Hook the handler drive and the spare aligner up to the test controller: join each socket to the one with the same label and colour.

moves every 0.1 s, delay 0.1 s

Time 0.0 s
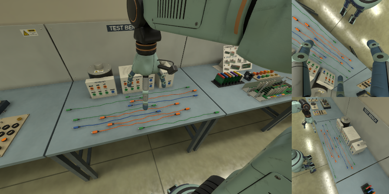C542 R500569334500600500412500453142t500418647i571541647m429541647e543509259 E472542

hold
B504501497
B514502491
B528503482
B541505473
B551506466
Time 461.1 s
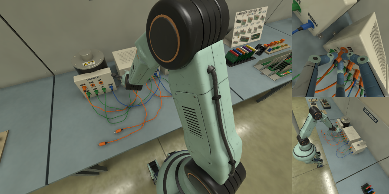C555 R468636383473563573570461560014t500483646i510506645m486507646e516524300 E478555

Rt500506498i496498498m508495496
Rt500504498i498499498m505497497
Rt500502499i503501501m501499499
Ri502500501m502498499
Ri502501501m501498499
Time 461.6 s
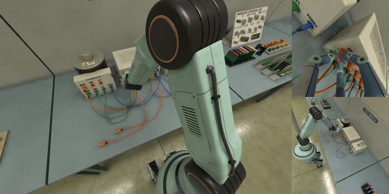C555 R468636383473563573570461560010t500485645i509505643m488507645e515524300 E478555

hold
hold
R500500501t500504498i497498498m505496497
R500499502t500505498i496498498m506495497
R499499502i496498498
R499499502
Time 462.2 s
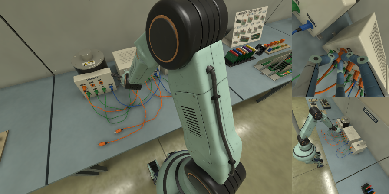C555 R468636383473563573570461560009t500485645i508505643m488507645e516524300 E478555

R499500502t500506498i497498499m507494496
Rt500508497i495497498m509493495
R499500502t500509496i494496497m511493494
R499500503t500511495i492495495m513492492
R499501503t500512494i491494494m515491491
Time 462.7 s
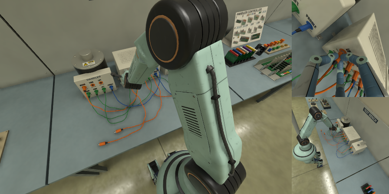C555 R467635384473563573570461560008t500486645i507504643m488506645e515524300 E478555

R499501504t500513493i490494493m515490490
hold
R498502504
hold
R498502505
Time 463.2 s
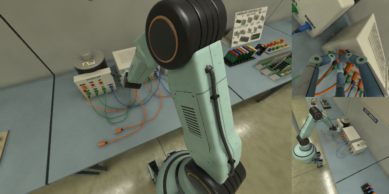C555 R467635385473563573570461560007t500487645i506504642m489506644e515525301 E478555

hold
R498501506
R498501507
R498502507i492494495
R497502508
